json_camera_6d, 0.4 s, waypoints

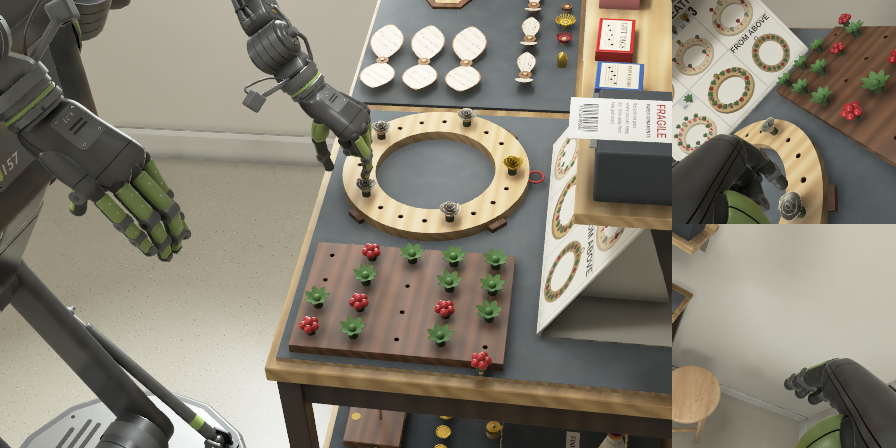R -204 -5 1092, 9 73 68, 90 23 -37, 96, tips 15 -12 123, 21 106 124, 4 106 125, -13 107 122, -28 104 102. L 17 -88 1759, 13 75 65, -88 -22 43, 31, tips 15 -15 125, 16 -78 125, 7 -43 74, -10 -40 66, -21 -39 59. Base. Camera 1217, -9 -73 -68
{"right": {"position": [-0.204, -0.005, 1.092], "rotation": [0.426, -0.644, 0.635, 0.900, 0.231, -0.369], "gripper": 0.096, "thumb": [0.015, -0.012, 0.123], "index": [0.021, 0.106, 0.124], "middle": [0.004, 0.106, 0.125], "ring": [-0.013, 0.107, 0.122], "little": [-0.028, 0.104, 0.102]}, "left": {"position": [0.017, -0.088, 1.759], "rotation": [-0.460, 0.630, -0.626, -0.878, -0.217, 0.426], "gripper": 0.031, "thumb": [0.015, -0.015, 0.125], "index": [0.016, -0.078, 0.125], "middle": [0.007, -0.043, 0.074], "ring": [-0.010, -0.040, 0.066], "little": [-0.021, -0.039, 0.059]}, "base": [0.000, 0.000, 0.000]}

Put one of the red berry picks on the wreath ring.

{"right": {"position": [-0.204, -0.004, 1.092], "rotation": [0.426, -0.646, 0.634, 0.900, 0.231, -0.369], "gripper": 0.096, "thumb": [0.015, -0.012, 0.123], "index": [0.021, 0.106, 0.124], "middle": [0.004, 0.106, 0.125], "ring": [-0.013, 0.107, 0.122], "little": [-0.028, 0.104, 0.102]}, "left": {"position": [0.023, 0.003, 1.648], "rotation": [-0.581, 0.591, -0.560, -0.806, -0.321, 0.498], "gripper": 0.031, "thumb": [0.015, -0.015, 0.125], "index": [0.015, -0.078, 0.125], "middle": [0.007, -0.043, 0.073], "ring": [-0.010, -0.040, 0.065], "little": [-0.021, -0.039, 0.059]}, "base": [0.000, 0.000, 0.000]}
